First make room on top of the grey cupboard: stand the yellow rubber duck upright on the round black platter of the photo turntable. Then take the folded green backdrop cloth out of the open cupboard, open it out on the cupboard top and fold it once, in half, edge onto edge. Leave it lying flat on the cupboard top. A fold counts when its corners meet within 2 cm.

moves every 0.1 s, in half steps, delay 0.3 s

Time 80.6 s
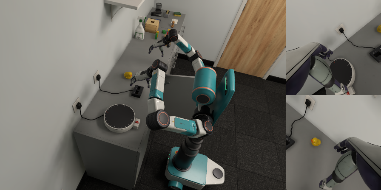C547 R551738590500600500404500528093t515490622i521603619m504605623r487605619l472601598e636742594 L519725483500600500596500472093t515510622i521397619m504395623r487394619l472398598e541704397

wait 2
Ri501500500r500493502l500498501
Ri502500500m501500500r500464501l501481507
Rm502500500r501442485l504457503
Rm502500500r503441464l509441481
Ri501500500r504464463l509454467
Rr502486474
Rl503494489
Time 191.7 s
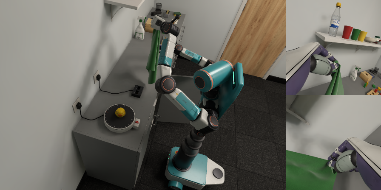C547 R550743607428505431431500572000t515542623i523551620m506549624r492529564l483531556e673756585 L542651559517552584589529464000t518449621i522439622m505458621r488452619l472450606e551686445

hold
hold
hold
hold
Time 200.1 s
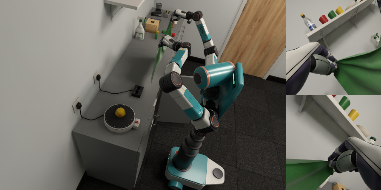C547 R580691652446579528430439537000t516542623i523552620m506549623r492529564l483531556e665725591 L554692555457577547552564443000t518448621i522438623m505457621r488452619l472450606e557676441

hold
hold
hold
hold
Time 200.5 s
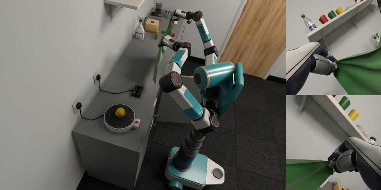C547 R580691652446579528430439537000t516542623i523552620m506549623r492529564l483531556e665725591 L554692555457577547552564443000t518448621i522438623m505457621r488452619l472450606e557676441

hold
hold
hold
hold
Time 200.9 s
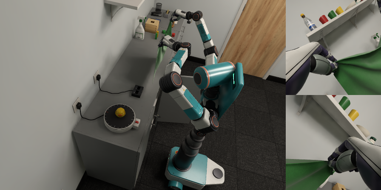C547 R580691652446579528430439537000t516542623i523552620m506549623r492529564l483531556e665725591 L554692555457577547552564443000t518448621i522438623m505457621r488452619l472450606e557676441

hold
hold
hold
hold
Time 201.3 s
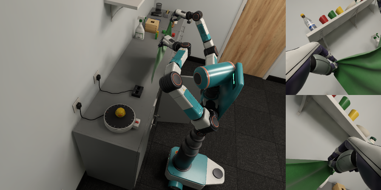C547 R580691652446579528430439537000t516542623i523552620m506549623r492529564l483531556e665725591 L554692555457577547552564443000t518448621i522438623m505457621r488452619l472450606e557676441

hold
hold
hold
hold
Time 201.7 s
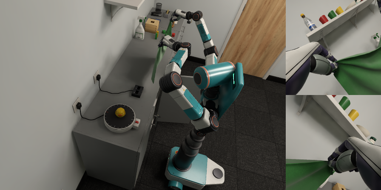C547 R580691652446579528430439537000t516542623i523552620m506549623r492529564l483531556e665725591 L554692555457577547552564443000t518448621i522438623m505457621r488452619l472450606e557676441

hold
hold
hold
hold
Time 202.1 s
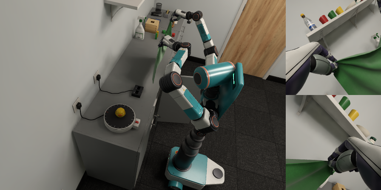C547 R580691652446579528430439537000t516542623i523552620m506549623r492529564l483531556e665725591 L554692555457577547552564443000t518448621i522438623m505457621r488452619l472450606e557676441

hold
R521506502502502501500 L517510496502500501500e504496500
R540512501501504503500 L533522493504502501500e504496500
R551516500501506503500 L541526492503504503500e504496501
